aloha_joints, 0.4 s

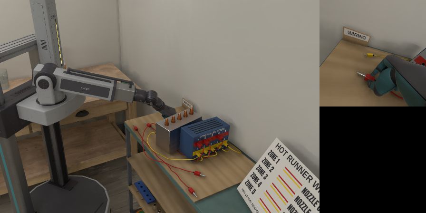R joints -28 76 86 20 -40 -8, 602 367 875, -12 22 -97, 87 49 0, 0, tips 15 39 121, 16 63 122, 7 32 73, -8 28 67, -17 30 58. Torso joints 704. Base. Camera 1206 -1182 1884, -35 80 -48, 92 40 1
[-0.483, 1.324, 0.086, 0.344, -0.695, -0.140, 0.00, 0.015, 0.039, 0.121, 0.016, 0.063, 0.122, 0.007, 0.032, 0.073, -0.008, 0.028, 0.067, -0.017, 0.030, 0.058, 0.704, 0.000, 0.000, 0.000]

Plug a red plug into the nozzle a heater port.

[-0.499, 1.334, 0.084, 0.208, -0.667, 0.086, 0.00, 0.022, 0.079, 0.095, 0.025, 0.020, 0.099, 0.007, 0.032, 0.070, -0.008, 0.028, 0.064, -0.016, 0.031, 0.057, 0.704, 0.000, 0.000, 0.000]
